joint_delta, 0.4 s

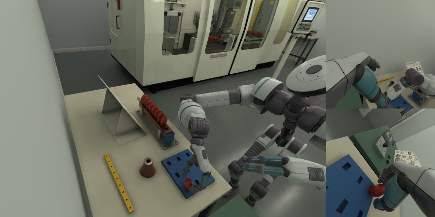R joints 101 40 -57 104 73 -64 -39, 816 -62 73, 50 -4 -87, 8 100 0, 52, tips 21 22 153, 34 94 154, 9 94 154. L joints 86 38 -14 118 76 -71 44, 711 102 321, 8 -76 -65, -89 24 -39, 119, tips 21 14 152, 30 -130 154, 6 -130 154. Torso joints 310. Base. Camera 1212 187 769, -50 -64 -58, -82 56 9

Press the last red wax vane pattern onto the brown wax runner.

R492499498499492507498488t500505500i499493500m500493500 B500500500
